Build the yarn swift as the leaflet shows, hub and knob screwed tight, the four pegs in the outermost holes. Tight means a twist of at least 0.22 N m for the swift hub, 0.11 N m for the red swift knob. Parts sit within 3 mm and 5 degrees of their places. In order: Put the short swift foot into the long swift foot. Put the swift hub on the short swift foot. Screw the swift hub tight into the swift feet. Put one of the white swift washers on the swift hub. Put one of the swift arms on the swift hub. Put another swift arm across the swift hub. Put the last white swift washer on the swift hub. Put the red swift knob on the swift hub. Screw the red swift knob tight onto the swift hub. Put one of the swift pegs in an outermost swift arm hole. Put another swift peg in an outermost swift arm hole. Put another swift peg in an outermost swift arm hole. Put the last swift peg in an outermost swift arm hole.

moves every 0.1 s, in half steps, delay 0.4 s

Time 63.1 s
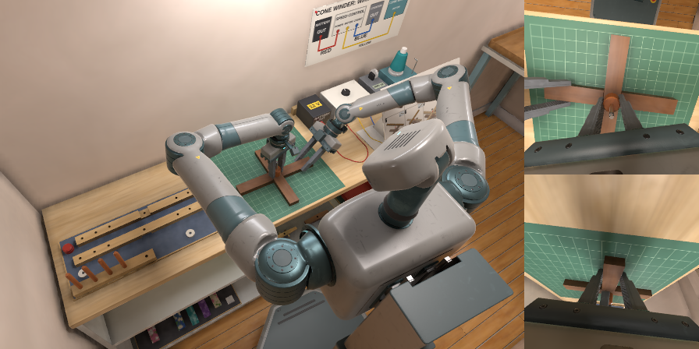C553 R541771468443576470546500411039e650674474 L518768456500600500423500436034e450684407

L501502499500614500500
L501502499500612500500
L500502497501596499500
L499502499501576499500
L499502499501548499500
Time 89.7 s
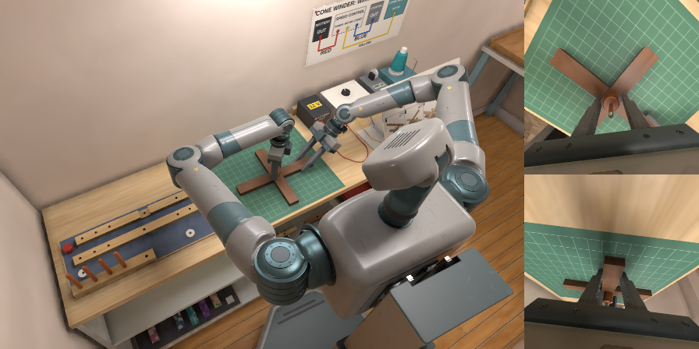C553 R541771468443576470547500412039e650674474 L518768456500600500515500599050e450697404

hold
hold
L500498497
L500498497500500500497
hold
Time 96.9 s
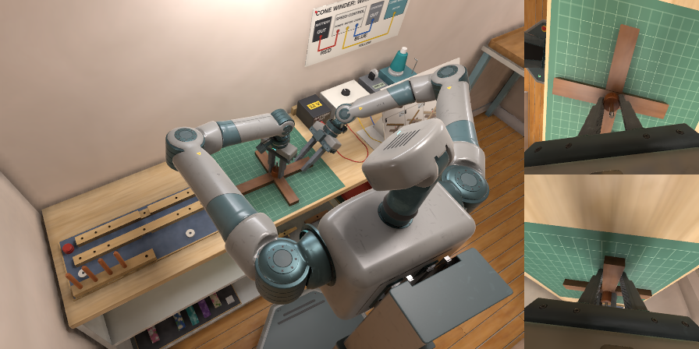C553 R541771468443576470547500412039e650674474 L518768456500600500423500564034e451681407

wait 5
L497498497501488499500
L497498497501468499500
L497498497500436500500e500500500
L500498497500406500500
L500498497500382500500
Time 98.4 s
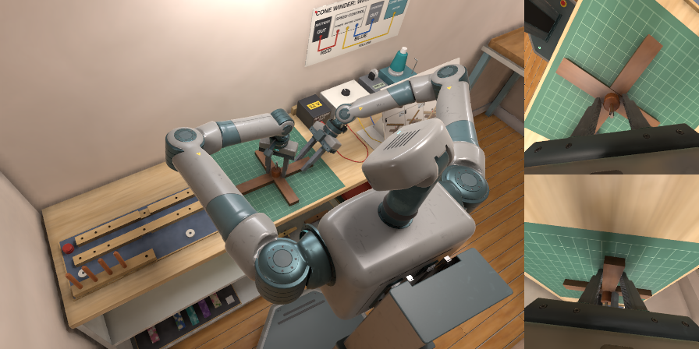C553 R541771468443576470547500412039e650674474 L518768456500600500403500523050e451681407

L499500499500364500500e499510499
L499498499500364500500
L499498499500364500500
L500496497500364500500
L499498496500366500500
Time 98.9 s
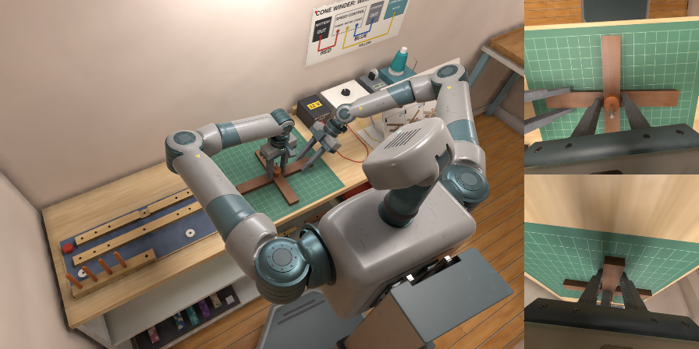C553 R541771468443576470547500412039e650674474 L518768456500600500424500434050e450684407

L499498496500366500500e501514499
L499498499500366500500
L499498499500364500500
L500500497500364500500
L499498496500364500500e501516499
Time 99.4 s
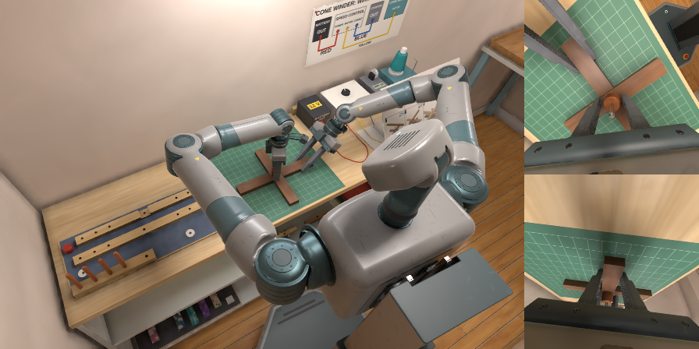C553 R541771468443576470547500412039e651674474 L518768456500600500511500401050e450686406

L500498497500364500500
L497498497500364500500
L500500497500364500500e500516497
L500498497500366500500
L500498497500366500500
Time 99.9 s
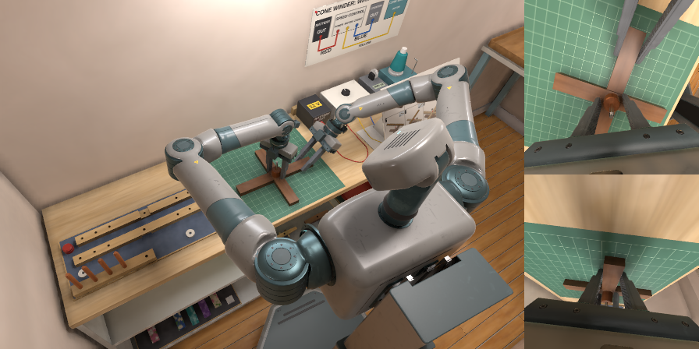C553 R541771468443576470547500412039e650674474 L518768456500600500587500452050e450689406

L500498497500366500500
L499498499500364500500e501522496
L500498497501364499500
L499500496500364500500
L500498497500364500500e501520496
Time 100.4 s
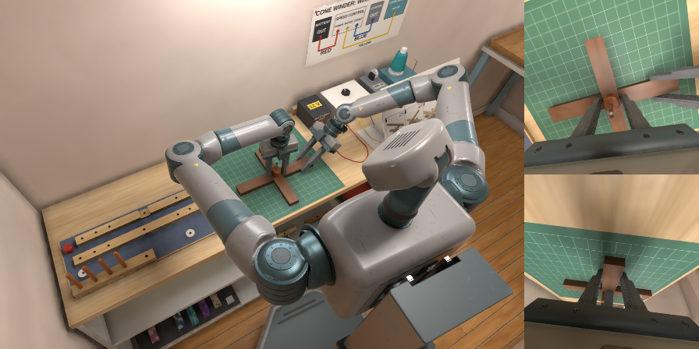C553 R541771468443576470547500412039e650674474 L518768456500600500590500544050e450692405

L500500497500376500500
L499498499500396500500
L499498499501428499500
L499498499501460499500
hold
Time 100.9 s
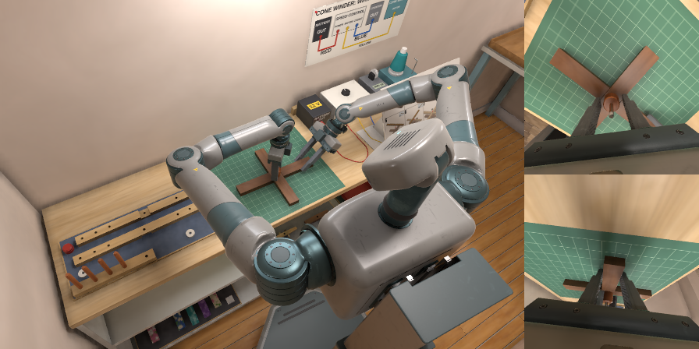C553 R541771468443576470547500412039e650674474 L518768456500600500515500599050e450697404

hold
hold
hold
L500498497500500500497
hold
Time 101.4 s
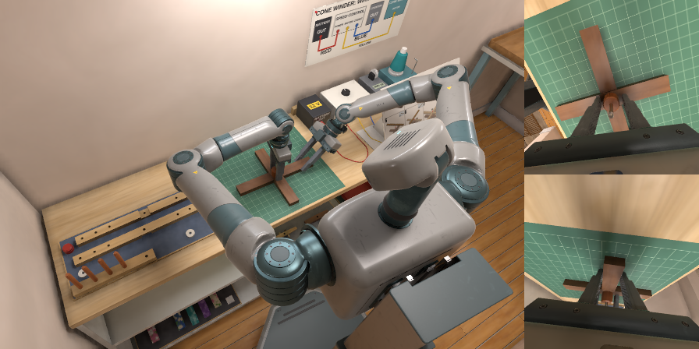C553 R541771468443576470547500412039e650674474 L518768456501600500466500594050e450700404

L500498497500500500497
hold
L497498497500500500497
hold
L497498497500500500497
L500498497
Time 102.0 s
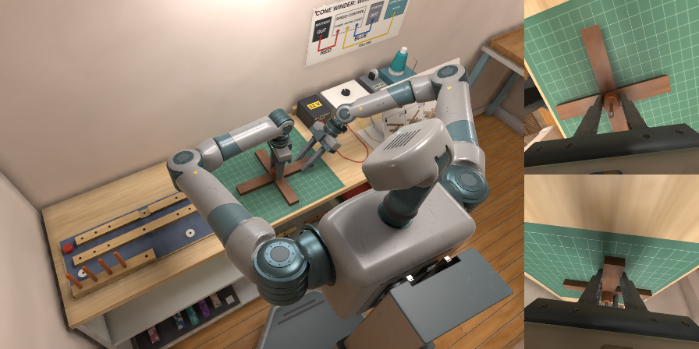C553 R541771468443576470547500412039e650674474 L518768456501600500466500594044e450700404

L500498497501500501497
hold
L500498497500500500497
hold
hold
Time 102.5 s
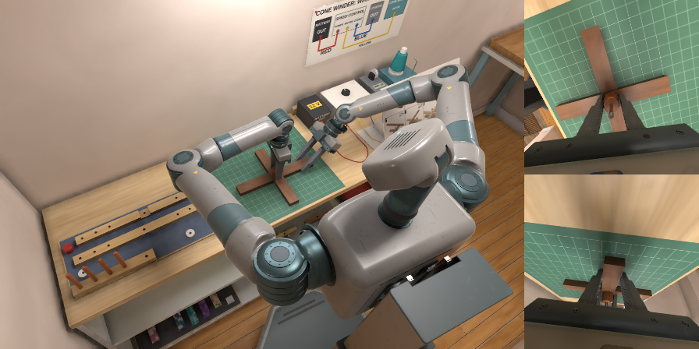C553 R541771468443576470547500412039e650674474 L518768456500600500466500594038e450700404

hold
hold
hold
hold
L499498499500502500500
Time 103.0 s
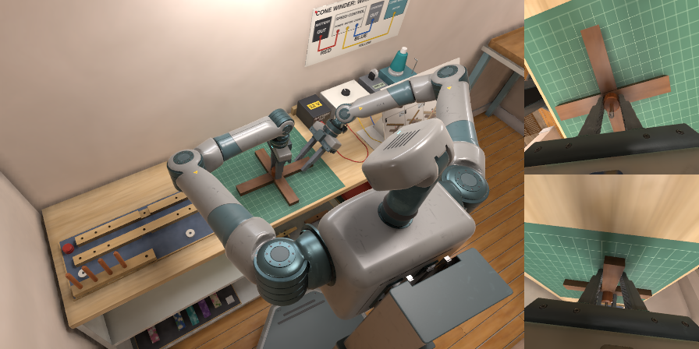C553 R541771468443576470547499411039e650674474 L518768456500600500466500594034e450700404

L499498499500514500500
L499498499500528500500
L500498497500550500500
L500500497500568500500
L500500497500580500500e497482503
L500500497500584500500
L500500497500586500500
L500500497500586500500
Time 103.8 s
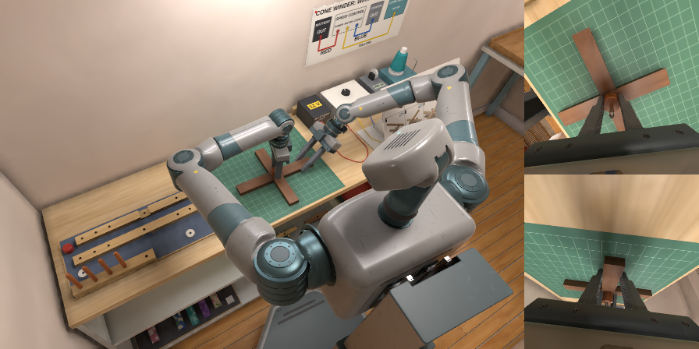C553 R541771468443576470546500411039e650674474 L518768456500600500483500599034e450699404

L500498497500586500500
L499498499500584500500
L499498499500572500500
L499500499500558500500
L499500499500536500500
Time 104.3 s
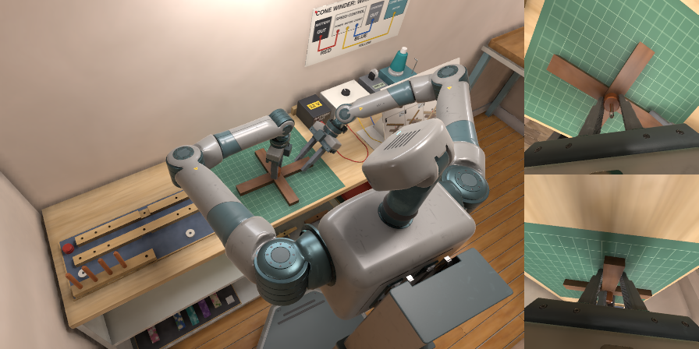C553 R541771468443576470546500411039e650674474 L518768456500600500541500591034e450696405

hold
hold
hold
hold
hold
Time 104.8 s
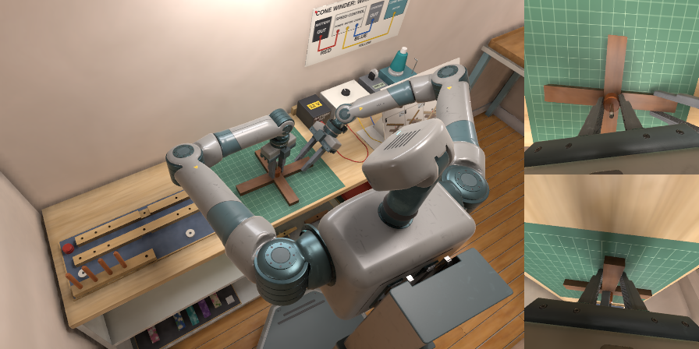C553 R541771468443576470546500411039e650674474 L518768456500600500576500565034e450694405

hold
L499500499500512500500e499490501
L499500499500528500500
L499500499500548500500
L500500497500564500500
L500498497501576499500
L500498497501580499500
L500498497500570500500
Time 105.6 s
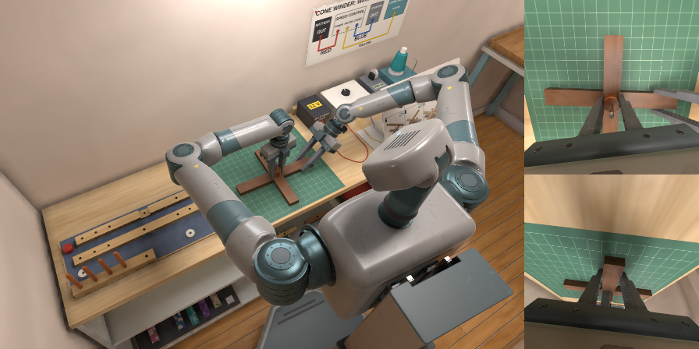C553 R541771468443576470546500411039e650674474 L518768456500600500580500560034e450693405

L499498499500554500500
L499498499500534500500
hold
hold
hold
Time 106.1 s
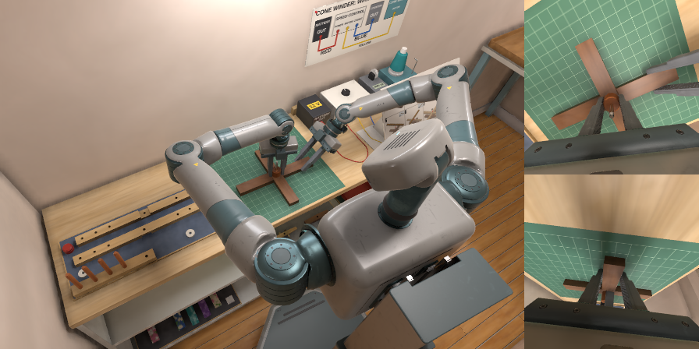C553 R541771468443576470547500411039e651674474 L518768456500600500599500515034e450692405

hold
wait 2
L500498497500512500500
L500498497500528500500
L500498497501550499500e503492503
L500498497501566499500
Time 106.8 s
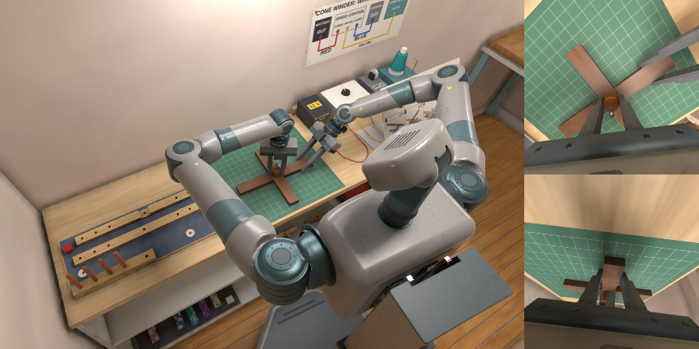C553 R541771468443576470546500411039e650674474 L518768456500600500600500500034e450691406

L500498497501576499500
L500498497500578500500
L500498497500568500500
L500498497500554500500
L500498497500534500500
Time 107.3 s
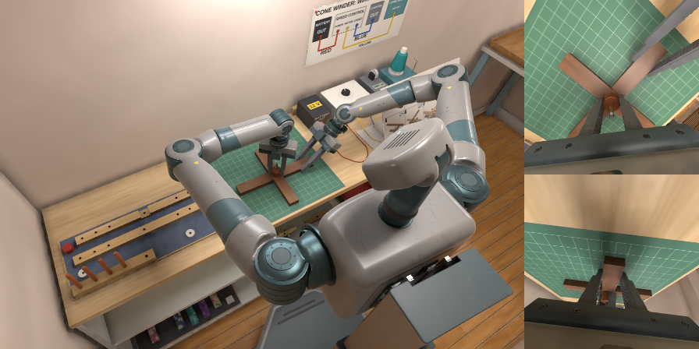C553 R541771468443577470546500411039e650674474 L518768456500600500596500473034e450690406

hold
L501498499500508500500
hold
hold
hold
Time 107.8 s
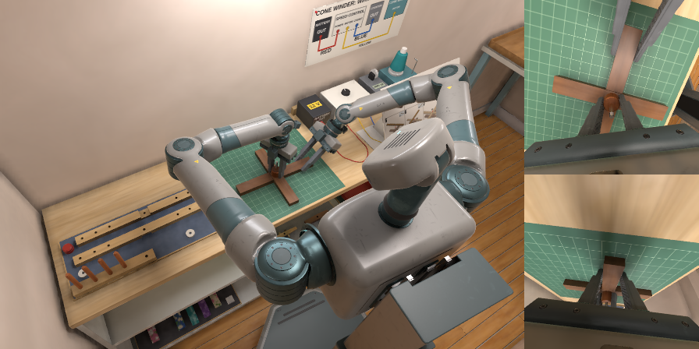C553 R541771468443576470546500411039e650674474 L518768456500600500578500438035e450689406

hold
L500498497501500499495
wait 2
L500498497501500499504
L500498497501504499500
L500498497501506499500
L500498497501510499500
L500498497500514500500
L500498497500518500500
L500498497500518500500
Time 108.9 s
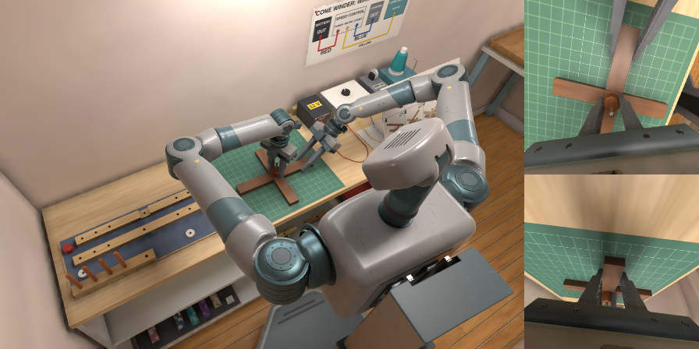C553 R541771468443576470546500411039e650674474 L518768456500600500577500436035e450689406

L500498497500516500500
L500498497500514500500
Le503496503
hold
hold
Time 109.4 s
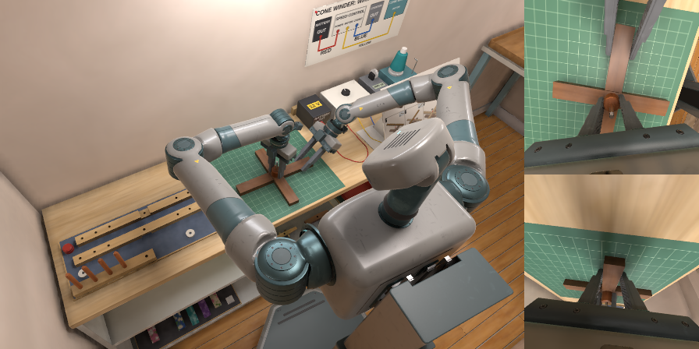C553 R541771468443576470546500411039e651674474 L518768456500600500571500430035e450689406

hold
hold
hold
hold
hold
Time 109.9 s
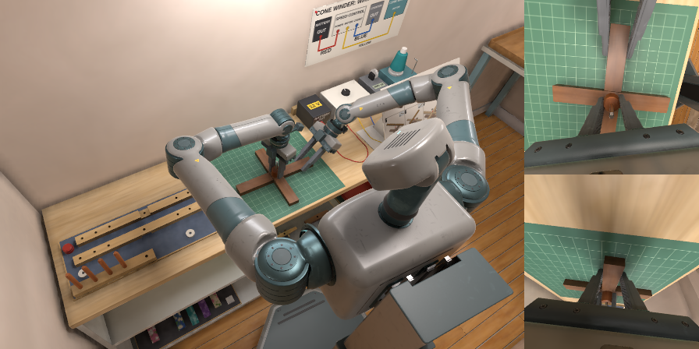C553 R541771468443576470546500411039e651674474 L518768456500600500568500426035e450688406

hold
hold
L500498497500500500514
L500498497500500500509
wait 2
L497498497501510499500
L497498497501532499500
L499498496500542500500
L500498497500534500500
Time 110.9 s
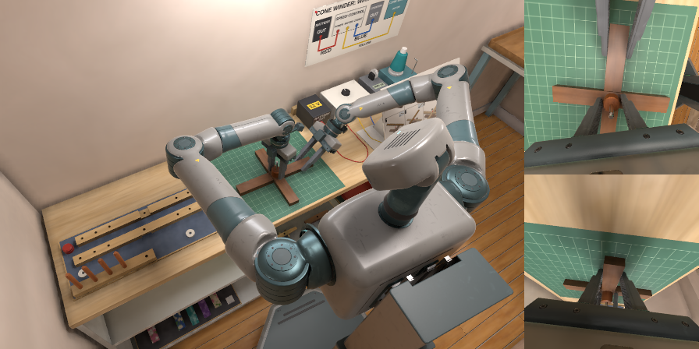C553 R541771468443576470546500411039e650674474 L518768456500600500567500426044e450688406

hold
hold
hold
hold
L497498497500500500494
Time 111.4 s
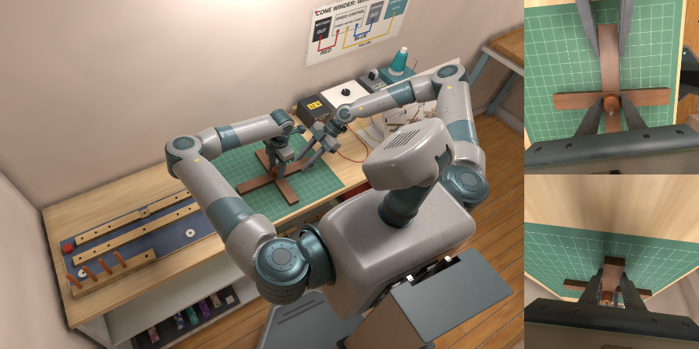C553 R541771468443576470546500411039e650674474 L518768456500600500555500416044e450687406

hold
L500498497500500500494
L500498497500500500494
L500498497500500500494
hold
L500498497500500500494
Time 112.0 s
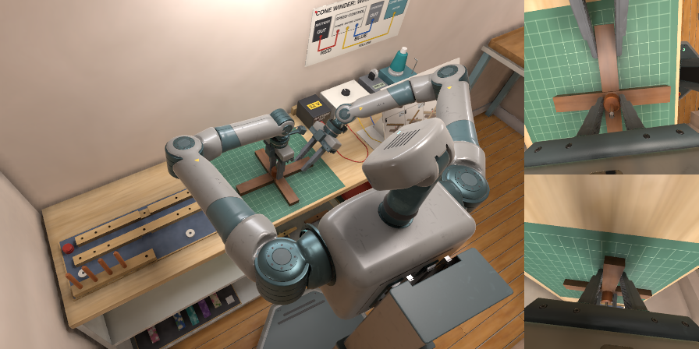C553 R541771468443576470547500412039e650674474 L518768456500600500551500414038e450687406

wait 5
L500498497500504500500
L500498497500510500500
L500498497500514500500
L500498497501516499500
L500498497501512499500
hold
L500498497500506500500
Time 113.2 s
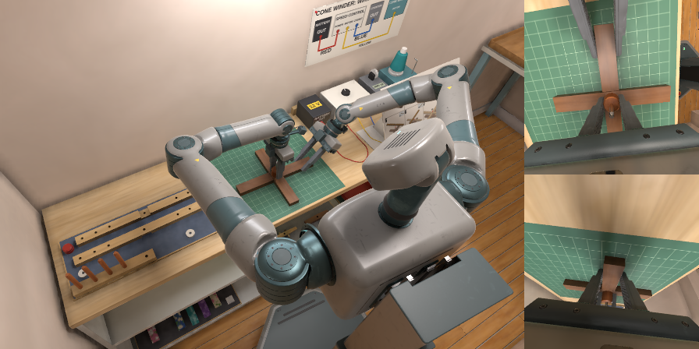C553 R542771468443576470546500411039e651674474 L518768456500600500550500414034e450687406

hold
hold
hold
hold
hold
hold
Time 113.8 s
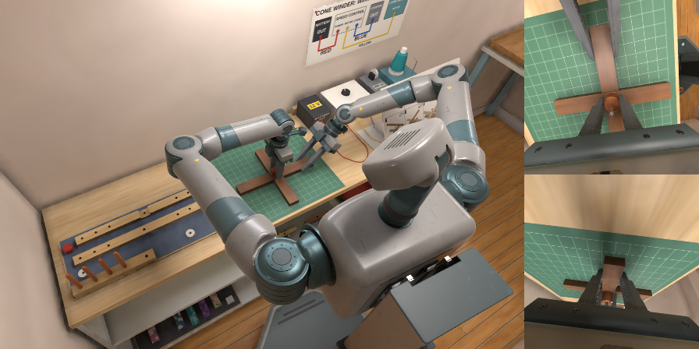C553 R542771468443576470546500411039e651674474 L518768456500600500545500411034e450687406

L500498497500502500515
L500498497500502500512
hold
hold
R500498497500500500521
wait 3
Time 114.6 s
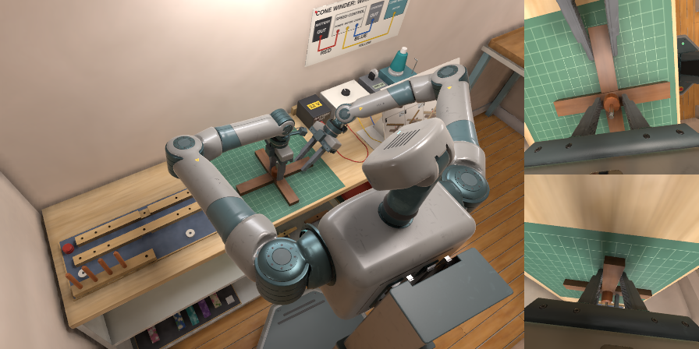C553 R541771468443576470547500412039e650674474 L518768456500600500544500410049e450687406

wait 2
L500496497
L500490497
R500496497501500499500 L500476497
R501490499 L500460497500498500500
R504478499503500497500 L499440499e496464501
R507464501503500497500 L499424499500496500500e497452503
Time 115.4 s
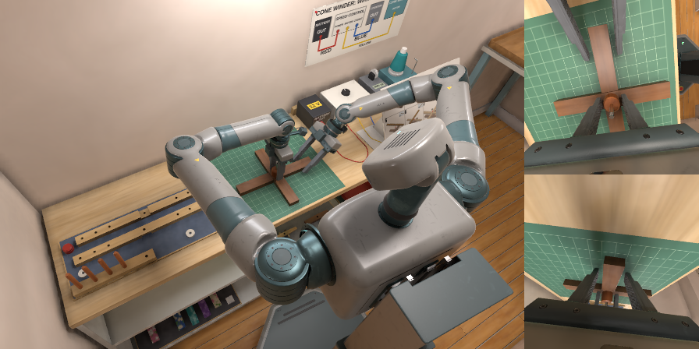C553 R541771468443576470547500412060e651674474 L518768456500600500544500410046e450687406

R513450504503500494500 L497418497e494450500
R517438509504500493500 L496424496500496500500e494452500
R518434507504500490500e507442493 L497438494e497466497
R517438506504500490500e507452493 L499454496e499476499
R511448506504500493500e509466494 L500470497
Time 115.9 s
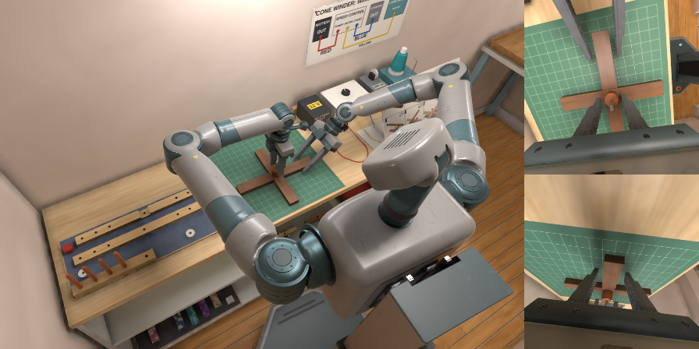C553 R542770468444577470547500412060e651671474 L518761456500600500544500410046e450682407

R508464503503500494500e506490497
R504478501e507504499
R501488499e503504500
L499498496
hold
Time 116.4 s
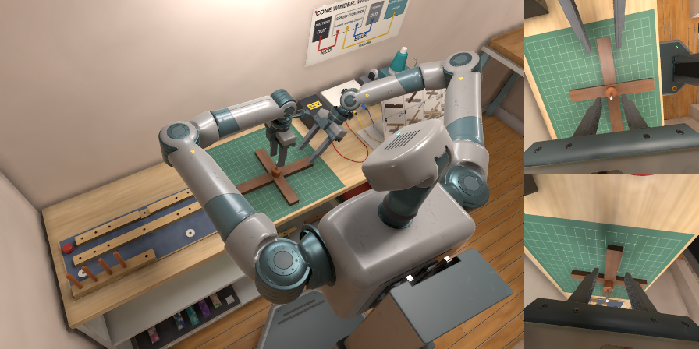C553 R546757470448581473546500411060e654661472 L518748456500600500546500411046e449674406

hold
hold
hold
hold
R497498497 L499498499
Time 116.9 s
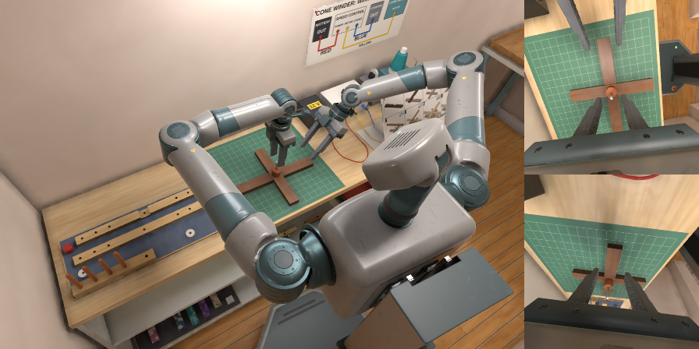C553 R546754471449582473546500411060e655661472 L518747456500600500546500411046e449674406

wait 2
R504494496501500499500 L496498493
R511490494503498497500 L489500486
R527480493503496494500 L475500474500498500500
R542470489504496493500 L461502463
R564458485506494489500e547482479 L444502452
R582450480509492486500e561478470 L429504440
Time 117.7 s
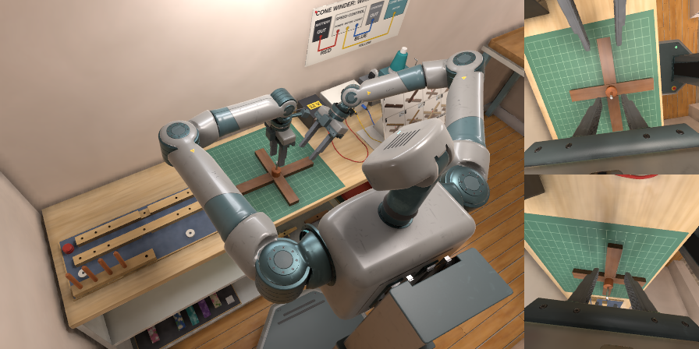C553 R546754471449582473546500411060e655660472 L517747455500600500546500411046e449674406

R596442475510490482500e571476463 L418502429500498500500
R603436473511490480500e575482459 L411504419500498500495
R609430473513490479500e578482454 L406504416
R612428476513490479500 L404506418
R613428478513488479500 L404506418
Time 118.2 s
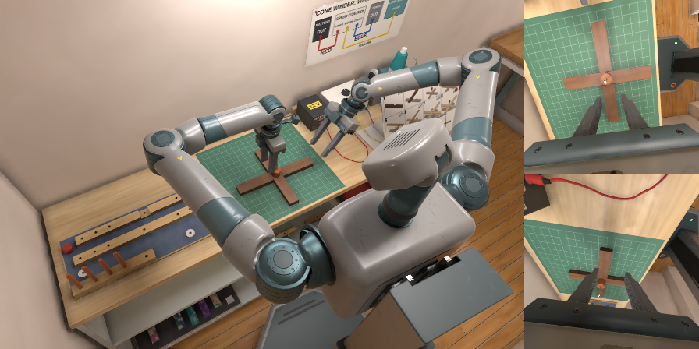C553 R558747469456586475550501413060e662656468 L508748447500600500547500412046e440674399

R613428478511488477500 L407506418500498500500
R612430476511488477500 L408508416e438500392
R609428476513490479500 L408508416
R606432476513490479500 L407506415497498500500
R598438479513490482500e552494451 L407504415
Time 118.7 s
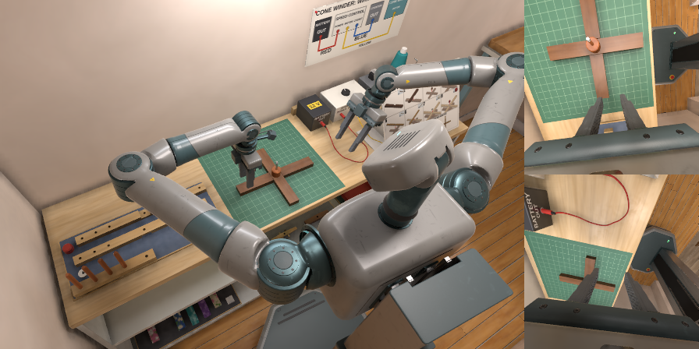C553 R578735464468593480555501417060e680652458 L491749433500600501548500412041e424675380

R583446482510490484500 L406506413
R565456486507492487500 L403510413499498501500
R548468489506494489500 L404522418
R531478492 L408536422
R518488496 L420552430500498500500
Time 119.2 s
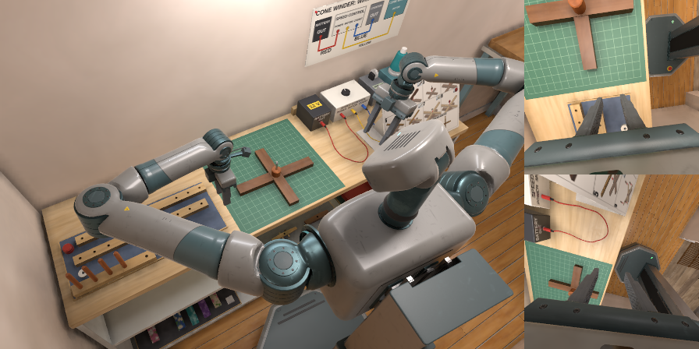C553 R600721460482598488561501421060e694651446 L472751416501600500549500413041e411676356

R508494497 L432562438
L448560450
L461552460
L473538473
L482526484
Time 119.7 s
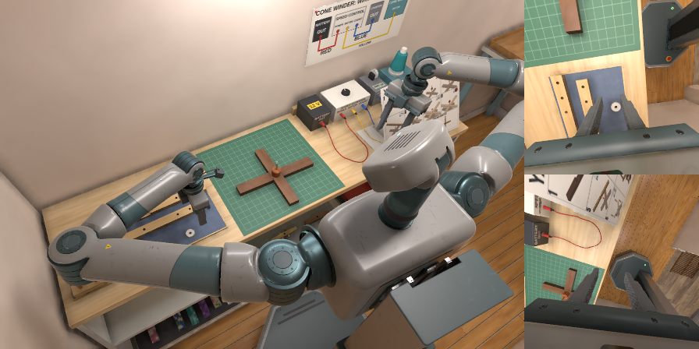C553 R610715459489599491564501423060e699651441 L451757398501600500550500413041e406678330

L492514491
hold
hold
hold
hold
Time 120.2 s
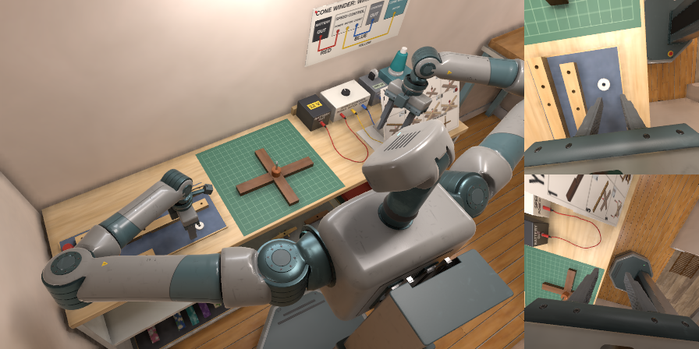C553 R610715459489599491564500423060e699651441 L444767392501600500550500414041e405681318

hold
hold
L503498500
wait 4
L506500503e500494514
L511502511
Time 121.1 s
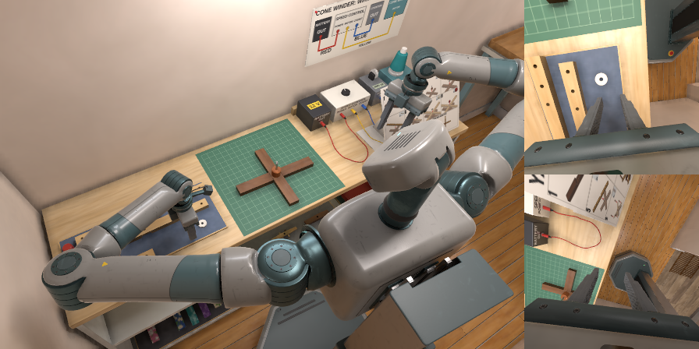C553 R610715459489599491564500423060e699651441 L444767392500600500550500414041e405682318

L523504523
L532504535
L541506541
L542506543
L535506535
L525504526
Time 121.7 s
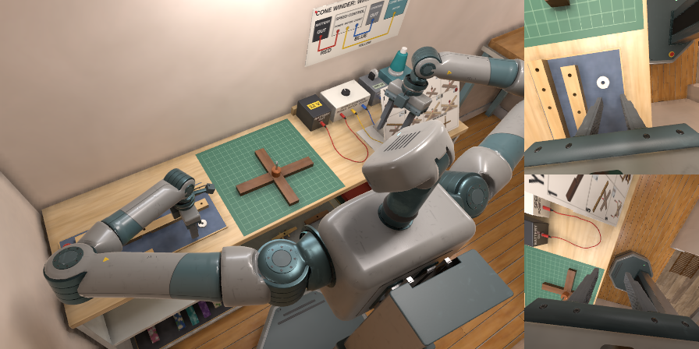C553 R610715459489599491564500423060e699651441 L446768394500600500550500414041e405681321

L514502514
hold
hold
hold
hold
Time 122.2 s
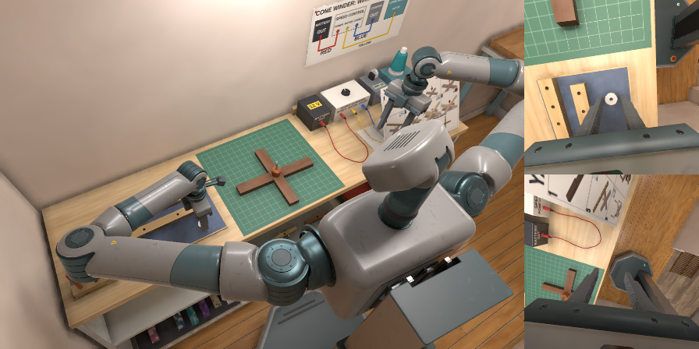C553 R610715459489599491564500423060e699651441 L453769402500600500550500414041e406683333

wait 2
L499502499
L499506499
L499510496
L499510496
L499510496
L499510496
hold
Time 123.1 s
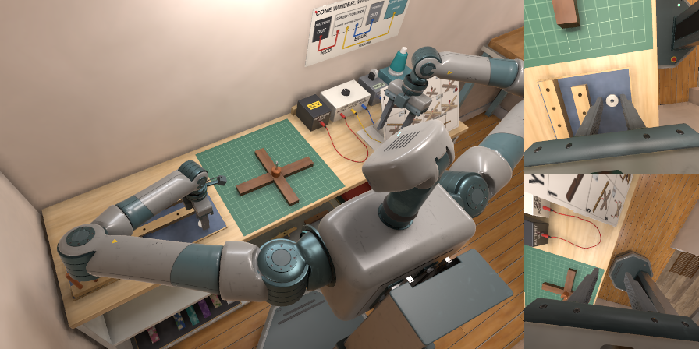C553 R610715459489599491564500423060e699651441 L453770403500600500550500414041e406684334

hold
hold
L500500497500500500496
hold
L500500497500500500496
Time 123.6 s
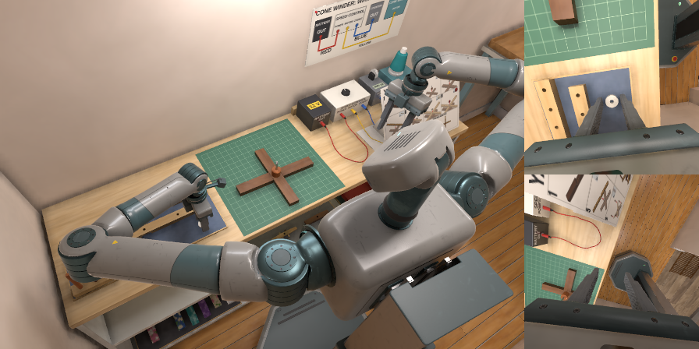C553 R610715459489599491564500423060e699651441 L453772402500600500550500414041e406685334

hold
L500500497500500500496
hold
L501500499500500500496
hold
